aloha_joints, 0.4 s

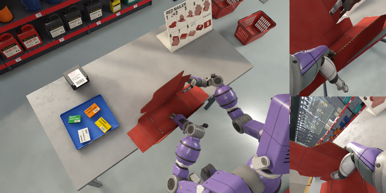R joints 46 12 2 80 76 -66 34, 592 -91 133, -2 99 -11, 97 -1 -25, 52, tips 15 13 124, 21 80 125, 4 80 126, -13 83 122. L joints 40 17 -46 119 0 -93 44, 433 22 15, 2 0 -100, -100 9 -2, 96, tips 15 12 123, 21 -106 124, 4 -109 125, -13 -107 122. Torso joints 481. Base. Camera 266 486 1235, 32 -29 -90, -58 -81 6
[0.698, 0.289, -0.802, 2.077, 0.005, -1.620, 0.772, 1.00, 0.015, 0.012, 0.123, 0.021, -0.106, 0.124, 0.004, -0.109, 0.125, -0.013, -0.107, 0.122, 0.806, 0.204, 0.043, 1.392, 1.318, -1.150, 0.591, 0.54, 0.015, 0.013, 0.124, 0.021, 0.080, 0.125, 0.004, 0.080, 0.126, -0.013, 0.083, 0.122, 0.481, 0.000, 0.000, 0.000]

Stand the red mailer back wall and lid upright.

[0.700, 0.281, -0.793, 2.040, 0.056, -1.635, 0.759, 0.93, 0.015, 0.013, 0.124, 0.021, -0.106, 0.124, 0.006, -0.091, 0.129, -0.012, -0.107, 0.122, 0.726, 0.208, 0.061, 1.502, 1.344, -1.133, 0.499, 0.54, 0.015, 0.013, 0.124, 0.021, 0.080, 0.125, 0.004, 0.080, 0.126, -0.012, 0.078, 0.121, 0.480, 0.000, 0.000, 0.000]
